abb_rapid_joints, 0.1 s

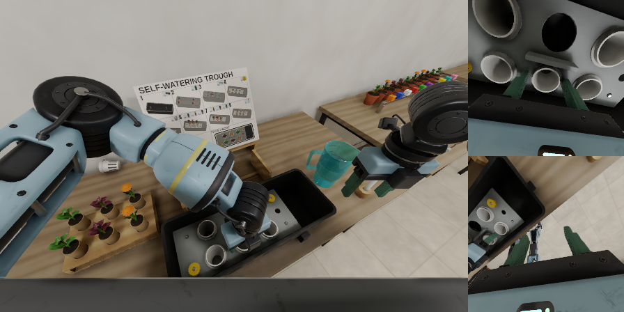R joints 117 70 -94 130 98 -93 60, 350 -303 1073, 1 0 -100, 0 -100 0, 69. L joints 113 1 -119 113 -93 61 -43, 295 -29 901, 0 0 -100, 44 -90 0, 67. Torso joints 488. Base. Head 0 46. Camera 133 0 1413, 70 0 -72, 0 -100 0
T_ROB_R: MoveAbsJ [116.9,69.7,-93.8,129.5,98.1,-93.1,60.0], vmax, fine, tool0;
T_ROB_R: g_MoveTo 69.2;
T_ROB_L: MoveAbsJ [112.5,1.0,-118.8,112.6,-93.5,60.5,-43.5], vmax, fine, tool0;
T_ROB_L: g_MoveTo 67.4;
Set_torso [488.0];
Set_base [0.0,0.0,0.0];
Set_head [0.0,45.8];

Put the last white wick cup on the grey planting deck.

T_ROB_L: MoveAbsJ [113.3,1.3,-118.0,113.1,-92.5,61.1,-43.7], vmax, fine, tool0;
Set_base [0.1,0.0,0.0];
